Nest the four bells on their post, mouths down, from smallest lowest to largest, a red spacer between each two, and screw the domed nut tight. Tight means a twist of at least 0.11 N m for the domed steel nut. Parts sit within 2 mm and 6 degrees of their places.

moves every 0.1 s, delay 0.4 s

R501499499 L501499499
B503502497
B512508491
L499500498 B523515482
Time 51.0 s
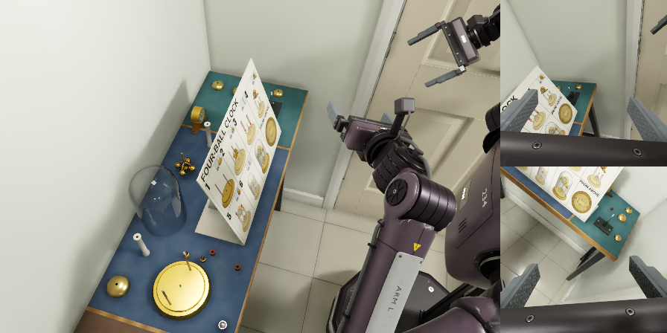C555 R605677448425566505469459586110e710680425 L550651384492536593596527498110e531666263

B534521473
B543526466
R496500499 B549530462
B551531460
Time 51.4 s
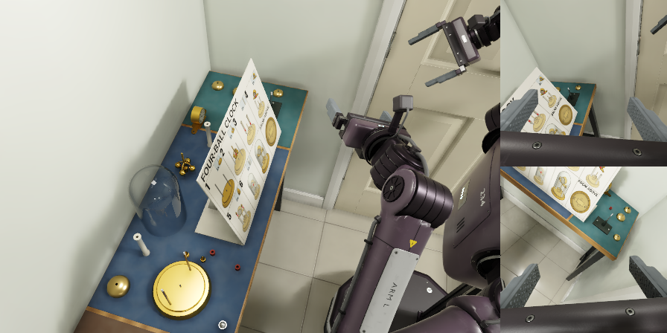C555 R603676447425566508473459587110e707680422 L546651386496536593596528494110e523666265

B551530460
B548528462
B542525467
B533521473
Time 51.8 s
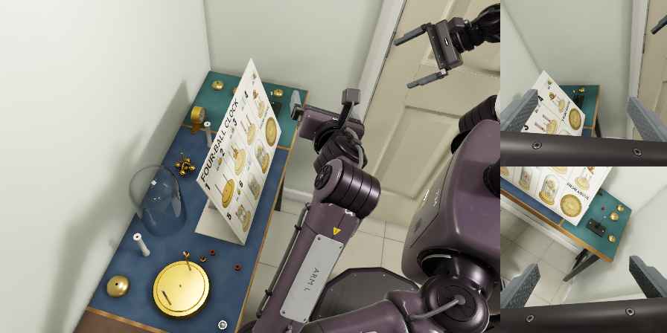C555 R591676447427566516482459589110e692680410 L528651392506536593595527484110e492666275

B523515482
B511507491
hold
hold
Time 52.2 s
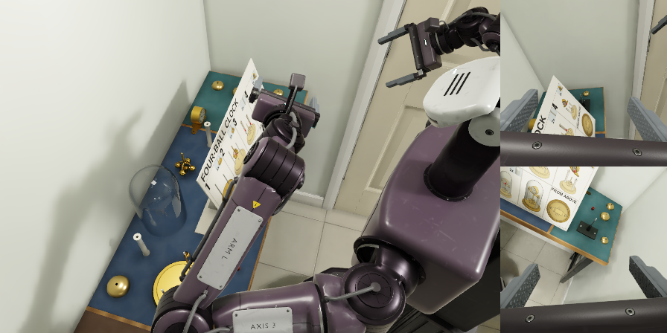C555 R581677449429566523491459591110e678680401 L512652400515536592593527474110e465666287

hold
hold
hold
hold
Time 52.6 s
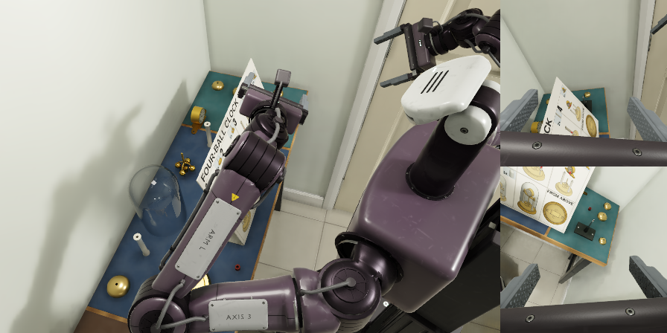C555 R581676449429566524493459591110e676680399 L512651401517536592592528473110e461666290

hold
hold
hold
R499500500500500500460
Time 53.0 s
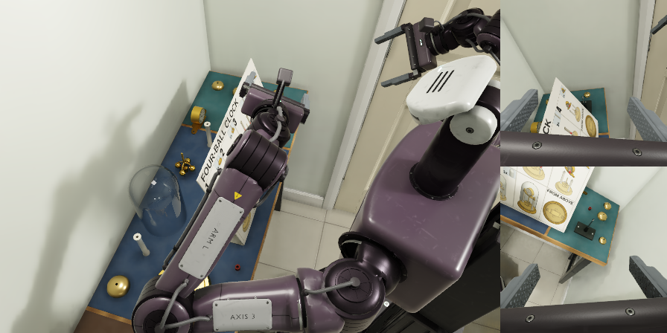C555 R580677449429566524492459591110e676680400 L511651402517536592592527473110e461666290

R493505505499502501460e496505512
R487512511498505502460e490516524
R482517515497506503500e483527533
R479520517497507504460e481529529
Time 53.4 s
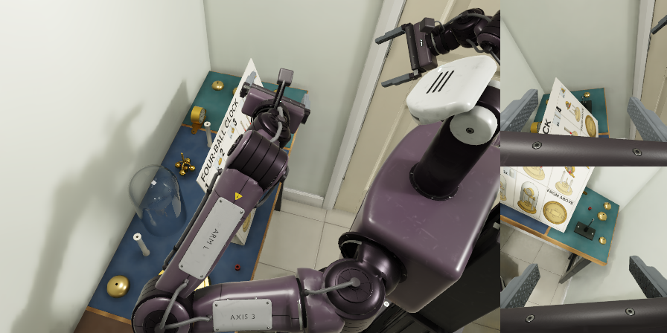C555 R580677449429566524493459591110e676680400 L511651401517536592592527473110e461666290

R476522518497509505462e489518513
R473526521496510507500e501504496
R471530523496511510500
R471532524496512511500
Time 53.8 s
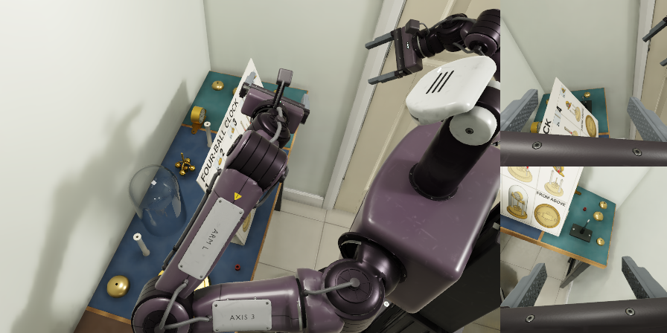C555 R573684456428564527502463593078e670690412 L511651402517536592592527473110e461666290

R470532525495513510500
R470532526495514508500e495497516
R470533526494515507500e490496524
R473532526494515506500e487491529
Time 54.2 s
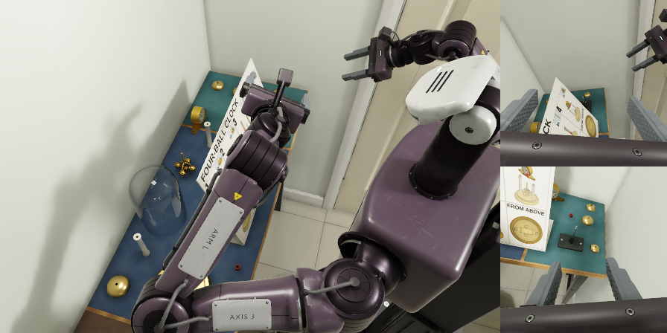C555 R559697467425556535521471593054e670691410 L511651401517536592592527473110e461666289

R475532525493515504500e483479537
R475533525493515502500e478465546
R474534524493514502500e468458549
R473535522493513502500e459460548
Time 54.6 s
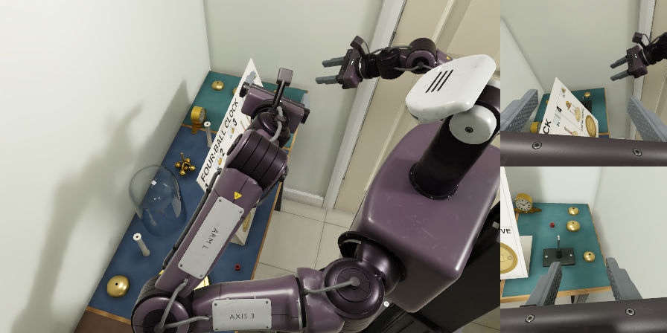C555 R546712479428552546544482588054e666688421 L511651402517536592592527473110e461666290

R474535521493512503500
R475533519495510503500
R479527516497507503500e461492524
R486519510
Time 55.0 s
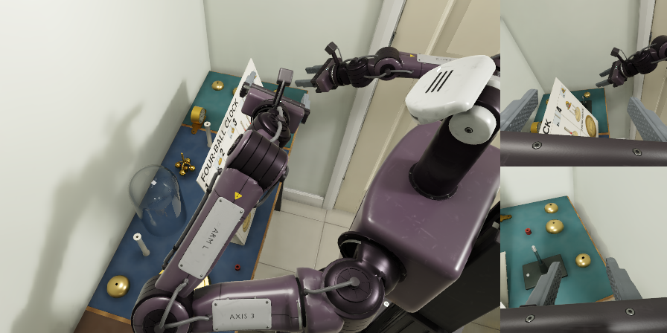C555 R534728491437556554562493578054e653672441 L511651402517536592592527473110e461666290

R493512505
R497504501
hold
hold
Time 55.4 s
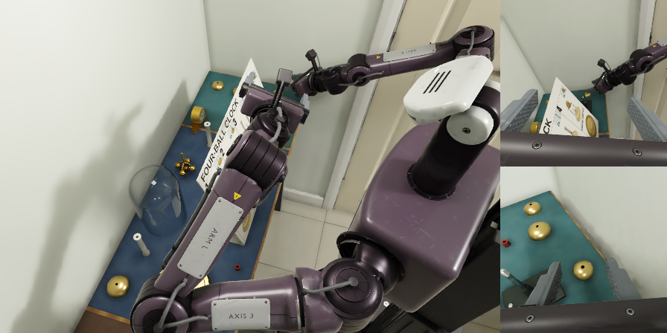C555 R525741498441557557570500572054e637667452 L511652402517536592592527473110e461667290

hold
hold
hold
R500498498
hold
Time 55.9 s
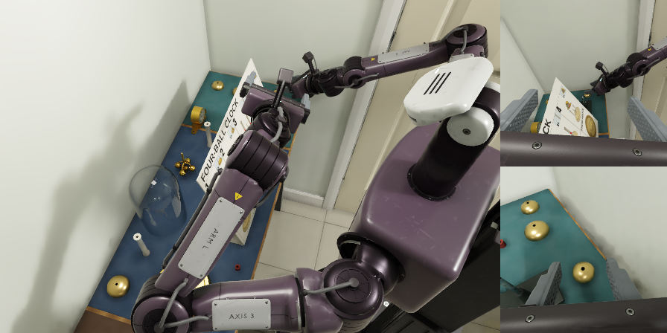C555 R525742499441557557570500572054e635667453 L511651402517536592592527473110e461666290

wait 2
R497507501
R494516503e484503507
R492520504e482507507 Le499502501
R492520505e482508506 Le499501500
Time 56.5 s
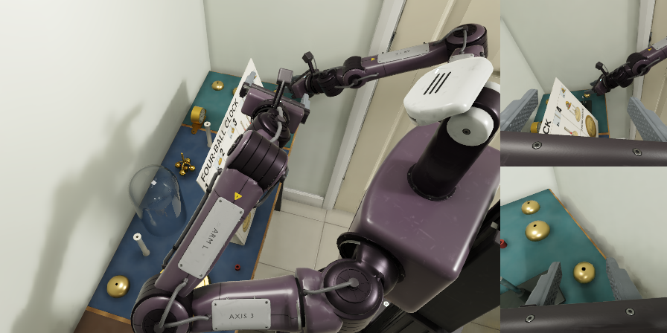C555 R524742499441557557570500572054e635667453 L511651402517536592592527473110e461666290

R494517504e483507505
R495513504e489508503
R497506502
hold
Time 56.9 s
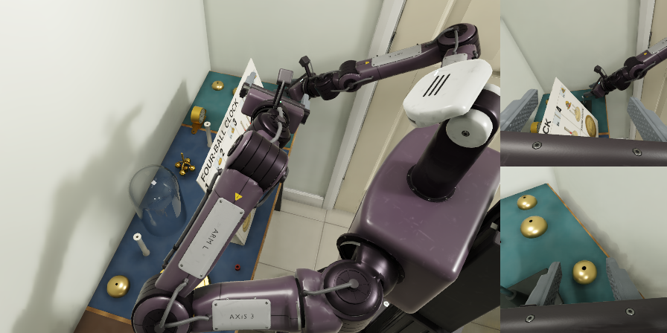C555 R521749501441557557570500572054e629669456 L511651402517536592592527473110e461667290

R499500500
hold
hold
hold
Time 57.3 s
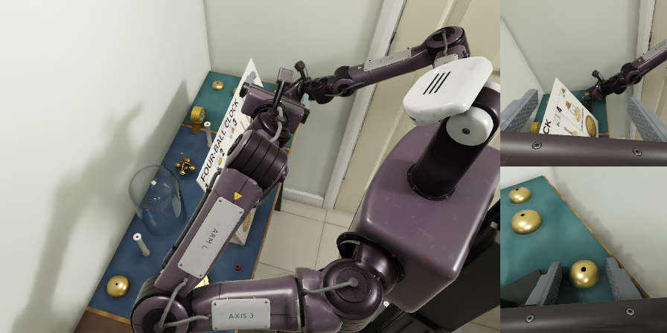C555 R520753502441557557570500572054e627671456 L511651401517536592592527473110e461666290

hold
R501499499500500500474
hold
hold
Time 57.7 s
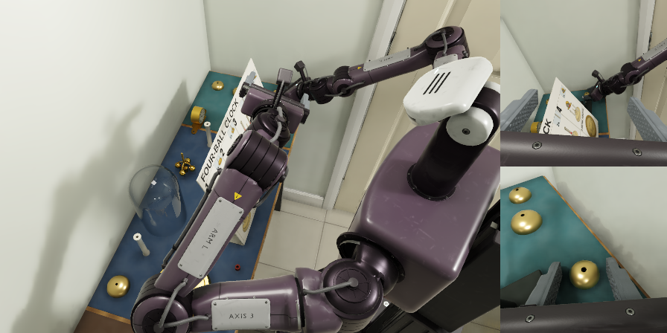C555 R520754502441557557570500572054e626671456 L511651402517536592592527473110e461666290

hold
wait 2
R501497498
R503492495
R506486493
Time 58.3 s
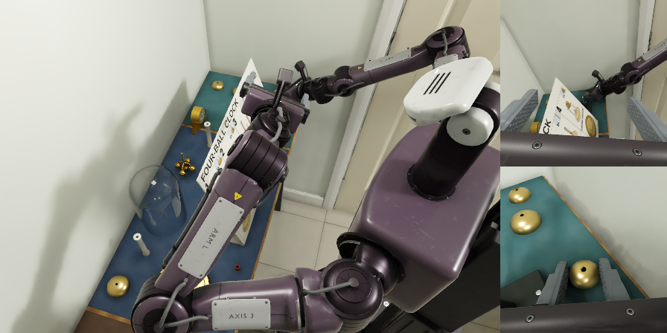C555 R520754503441557557570500572037e626671456 L511651402517536592592527473110e461666290

R508481492
R508480492
R506484494
R504489495
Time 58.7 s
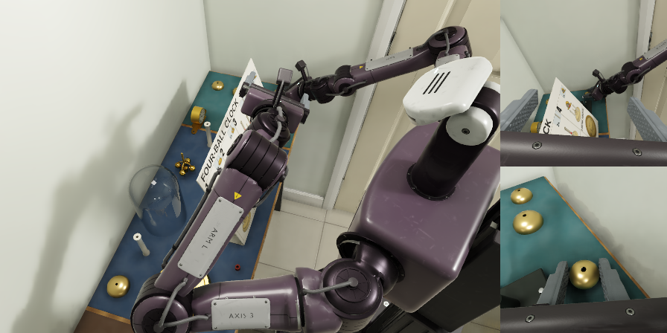C555 R521751501441557557570500572037e629671455 L511651402517536592592527473110e461667290

R502494497
hold
hold
hold
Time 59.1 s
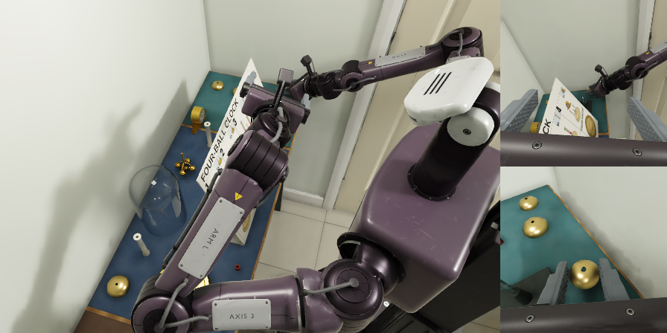C555 R524744498441557557570500572037e635670453 L511651402517536592592527473110e461667290

R504488494500497500500
R507475489500493500500
R508463483500488500500
R507456476500484500500
R504460468500483500500
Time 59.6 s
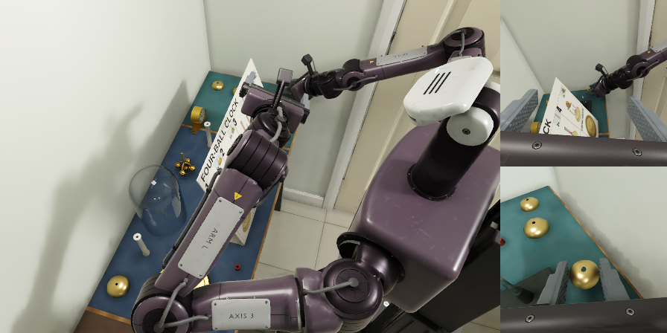C555 R524742498440557556568500573037e637669452 L511651402517536592592527473110e461667290

R498470463500484500500
R490490466500486500500
R485508474500490500500
R487515486500495500500
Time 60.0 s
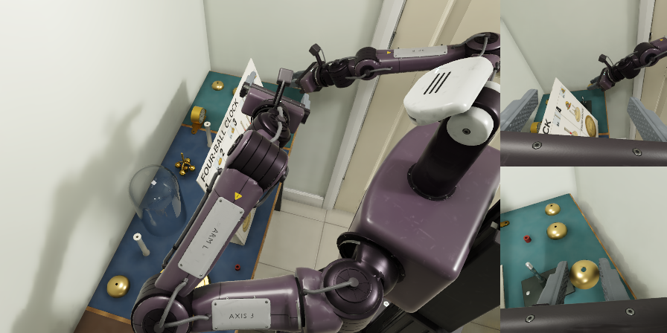C555 R527727490431557544554500584037e650669444 L511651401517536592592527473110e461667290

R492514496500498500500
R497507499
hold
R501499499
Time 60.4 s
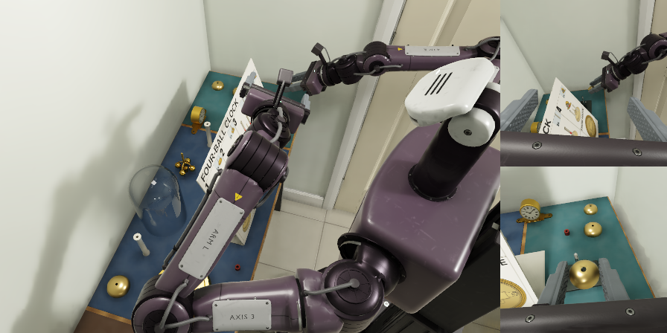C555 R523725477424557531538500593037e649669445 L511651401517536592592527473110e461667290

R500499499
R498500499
R492500502
R485500505
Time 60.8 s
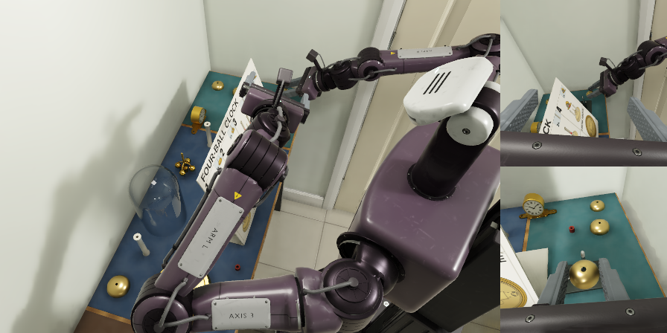C555 R521728477424557530537500593037e648669446 L511651401517536592592527473110e461667290

R481500505
R482502505
R489507502
R497510500
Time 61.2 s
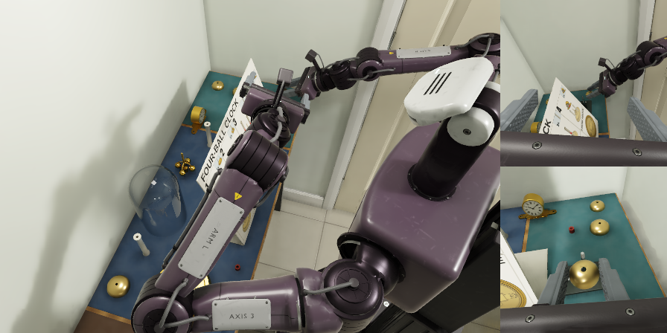C555 R519729478424557530537500593037e644669448 L511651402517536592592527473110e461667290

R501507498
R501502498
hold
hold
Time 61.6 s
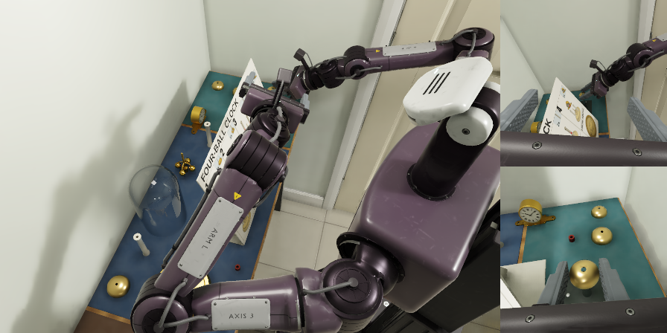C555 R512731480424557530537500593037e638669452 L511651402517536592592527473110e461666290

R499499500
hold
R500498499
hold
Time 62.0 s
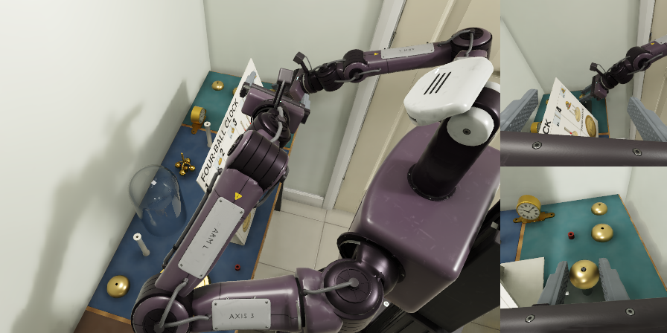C555 R512733480424557530537500593037e638669452 L511651402517536592592527473110e461666290

hold
hold
R499503499
R499507499
R500505498
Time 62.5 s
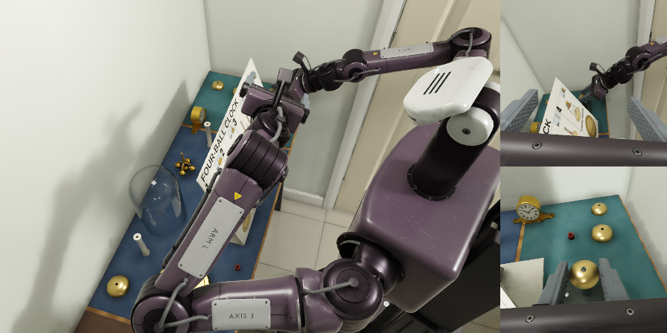C555 R512733480424557530537500593037e638669452 L511651402517536592592527473110e461667290

R500501498
hold
hold
R500507499e494498504
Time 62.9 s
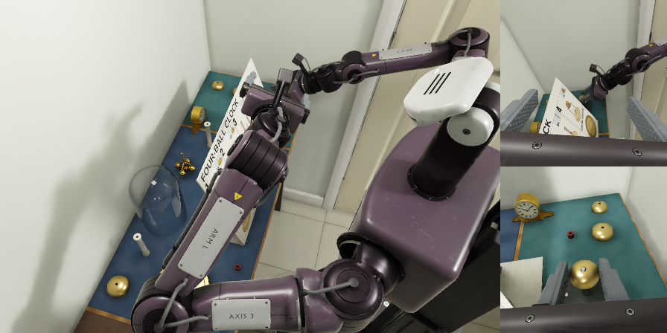C555 R512735481424557530537500593037e637669452 L511651402517536592592527473110e461667290

R500515500
R500519500
R501522498
R501519498
R501512499
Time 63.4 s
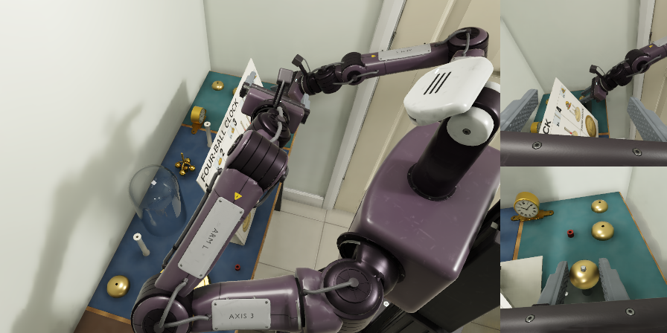C555 R512737480424557530537500593037e635669453 L511651401517536592592527473110e461666290

R501505498
R501501498
hold
hold
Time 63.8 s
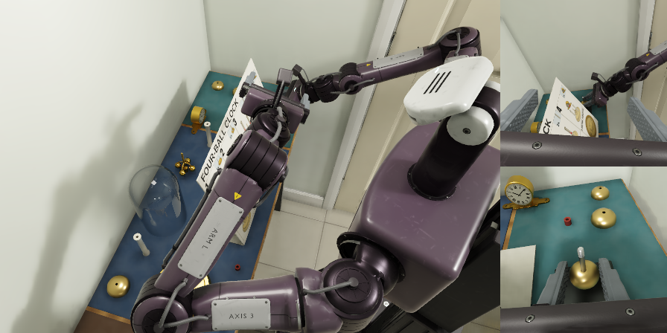C555 R512746481424557530537500593037e632670454 L511651402517536592592527473110e461666290

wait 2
R501499499500500499517
hold
R500498499
R501496498
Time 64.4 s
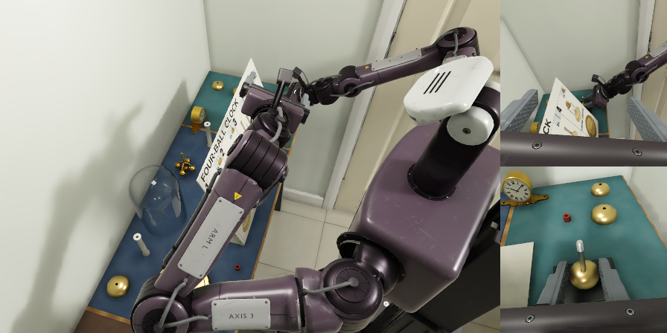C555 R512747480424557530537500593037e632671454 L511651402517536592592527473110e461666290

R504487497500499500500
R506478496500496499500
R498468497500491496500
R487464500499487494500
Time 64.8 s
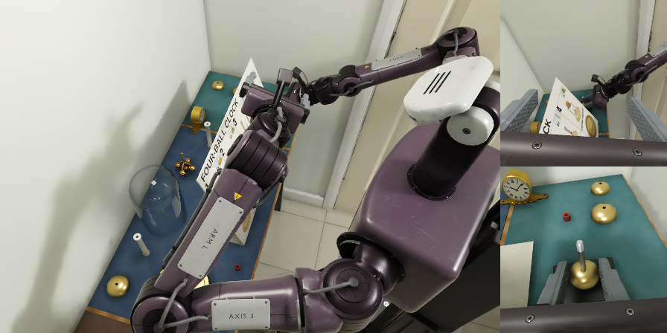C555 R512747480424558530537500593038e632670454 L511651402517536592592527473110e461666290

R474470504499485493500
R466481507499484493500e458487514
R461493508499483493500e446486514
R461503508500484493500
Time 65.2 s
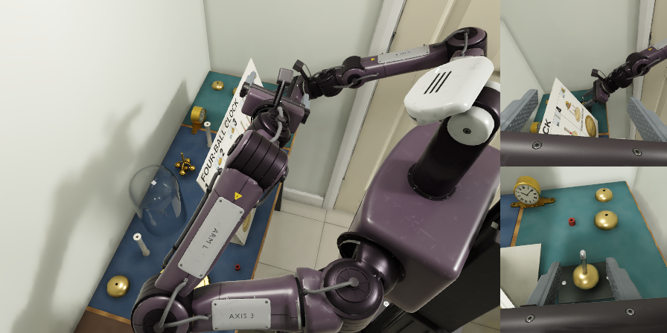C555 R512736480424561523528499596054e635668453 L511651401517536592592527473110e461666290

R464513506500485493500
R469519503499487494500
R479521500500492496500
R489517499501496498500
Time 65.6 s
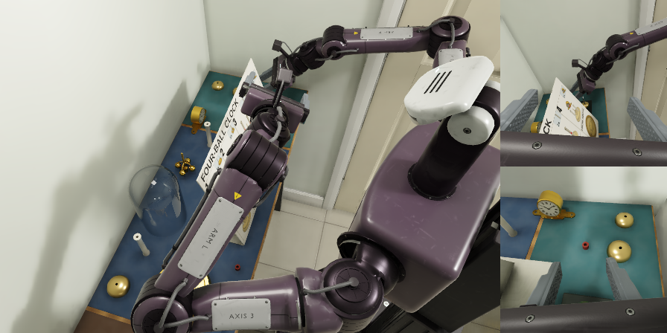C555 R496731483428569503503499600054e614663459 L511652402517536592592527473110e461667290

R497509499
hold
hold
hold
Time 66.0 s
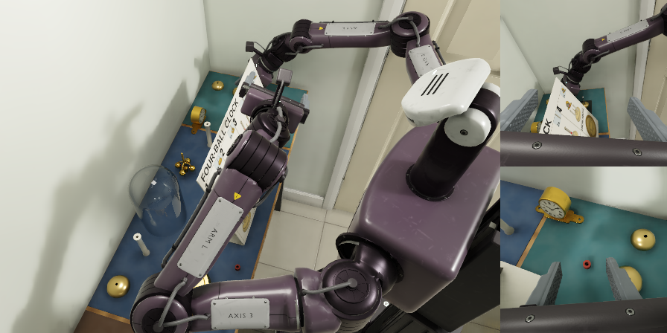C555 R484740485434575490486500599054e597664459 L511651402517536592592527473110e461667290

R497504499500500500474
R494510499e486502499
R493513499
R494514500
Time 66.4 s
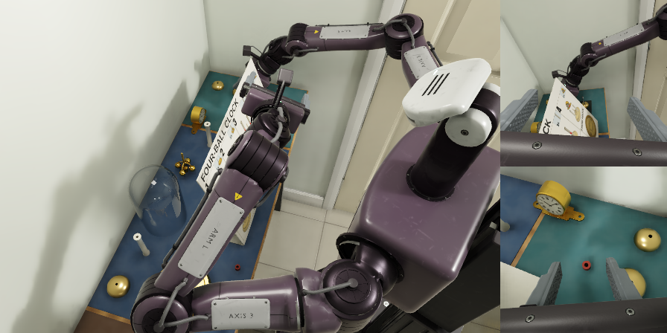C555 R484741485434575491486500599054e596664459 L511651401517536592592527473110e461667290

R495516498
R494515498500500501500
R495515498
R496513499
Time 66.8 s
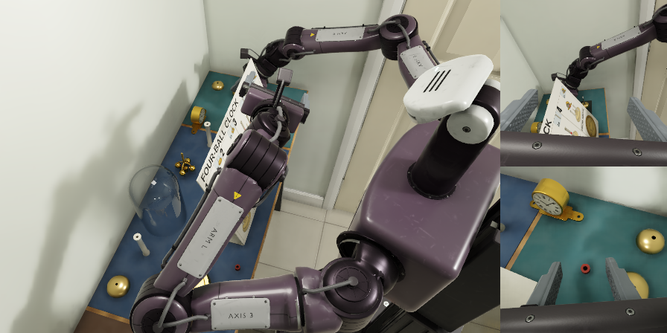C555 R481745485434575490486500599039e591666459 L511651401517536592592527473110e461666290

R498508499
hold
hold
hold
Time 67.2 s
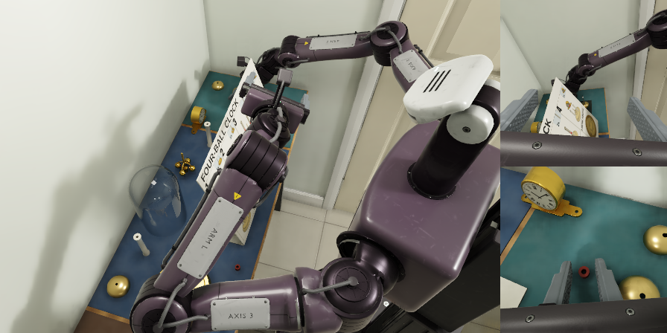C555 R479753485434574490486501599028e587670458 L511651401517536592592527473110e461666290

hold
hold
hold
hold
R501499499500500500479
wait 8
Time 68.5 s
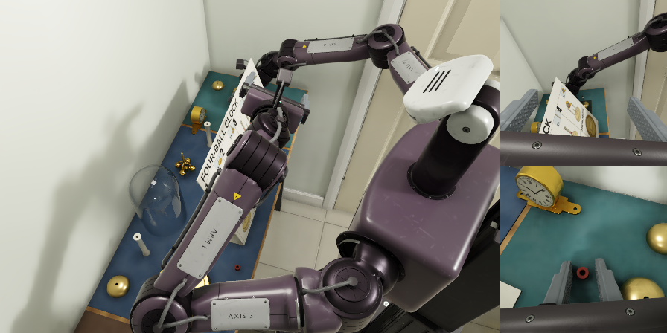C555 R478754485434574490486500599028e587671458 L511651401517536592592527473110e461666290

hold
R502496499
R504490499
R505483499
R506478499
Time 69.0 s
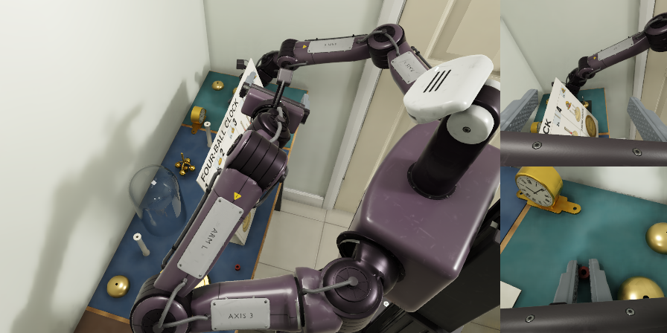C555 R478754485434574490486500599013e587671458 L511651401517536592592527473110e461666290

R506479500
R505484500
R504490499
hold
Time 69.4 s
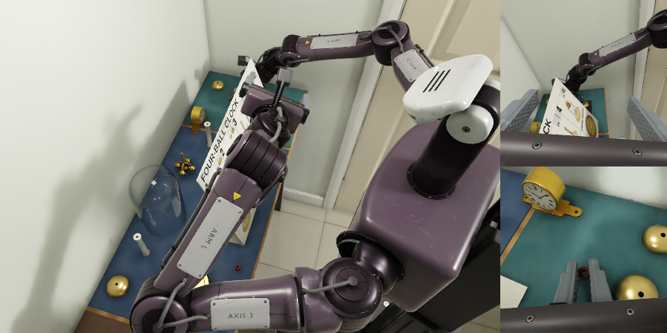C555 R480748485434574490486500599013e591667459 L511651401517536592592527473110e461666290

hold
hold
R504490500500502500500
R510479501500505500500
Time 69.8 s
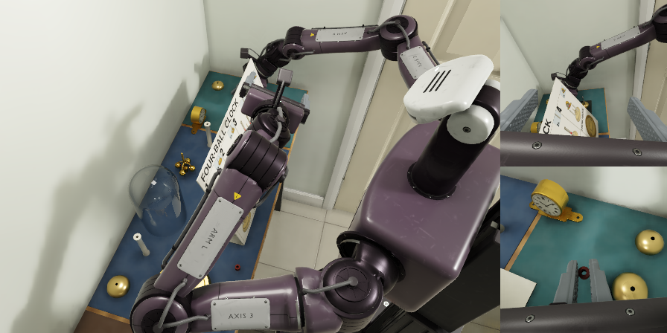C555 R482743486434574490486500599013e593665459 L511651401517536592592527473110e461666290

R519469501500508500500
R527464500500511500500
R532464498500513500500
R535468495500513500500
R538473492500513499500
